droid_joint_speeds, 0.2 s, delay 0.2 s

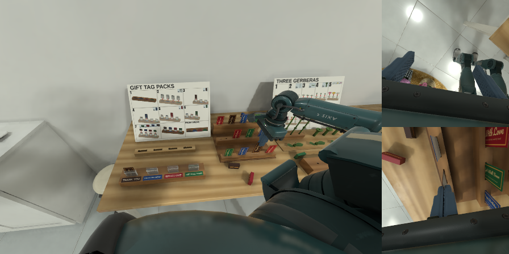R joints 104 106 -113 117 -98 84 -55, 283 -488 106, 0 0 -100, 92 -38 0, 0. L joints 85 85 -75 120 94 -98 36, 352 378 213, 0 0 -100, 0 -100 0, 110. Torso joints 380. Base. Head -28 42. Camera 103 -39 534, 65 -35 -67, -47 -88 0

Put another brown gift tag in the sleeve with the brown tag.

[0.37, -0.06, 0.11, 0.09, 0.17, 0.46, 0.14, 1.00, 0.01, 0.00, 0.00, 0.00, 0.00, -0.01, 0.00, 0.00, -0.003, 0.000, 0.000, 0.00, 0.00, 0.00]
